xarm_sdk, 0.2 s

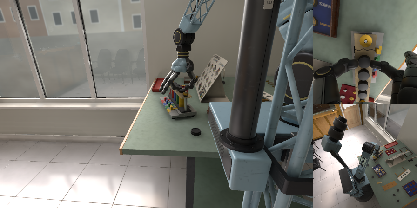R 543 321 140, -1 3 -100, -31 95 3, 28, tips 0 -28 158, 30 113 166, 0 23 160, -30 113 166. Base. Camera -404 337 441, 92 13 -38, 12 -99 -5
arm.set_servo_cartesian([542.8, 321.1, 140.3, 178.3, 0.0, -162.1])
arm.set_gripper_position(155)
arm.move_thumb(0.0, -27.8, 157.5)
arm.move_index(30.3, 112.9, 165.8)
arm.move_middle(0.0, 23.3, 160.3)
arm.move_ring(-30.3, 112.9, 165.8)
base.move(0.0, 0.0, 0.0)

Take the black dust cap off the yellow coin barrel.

arm.set_servo_cartesian([542.8, 321.4, 144.6, 178.3, 0.0, -162.1])
arm.set_gripper_position(73)
arm.move_thumb(0.0, -23.3, 156.6)
arm.move_index(30.3, 110.6, 167.7)
arm.move_middle(0.0, 16.8, 157.8)
arm.move_ring(-30.3, 110.6, 167.7)
